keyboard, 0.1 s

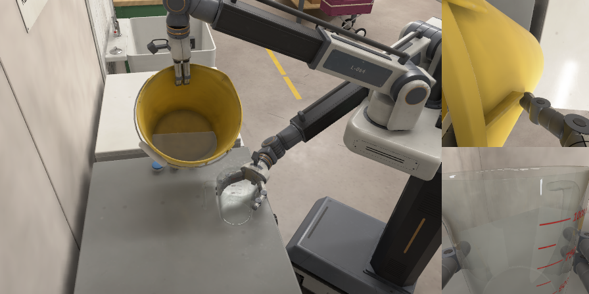R 56 793 717, -52 6 -85, -85 0 52, 103, tips 0 -60 146, 12 61 147, -12 59 147. L -111 516 915, -4 99 13, -28 -13 95, 0, tips 0 13 145, 12 -5 146, -12 -4 146. Camera 867, 1 64 77, 100 -1 0

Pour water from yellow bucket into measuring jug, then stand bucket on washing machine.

R> x15 L> a1 r3 s7 i2 q3 j1
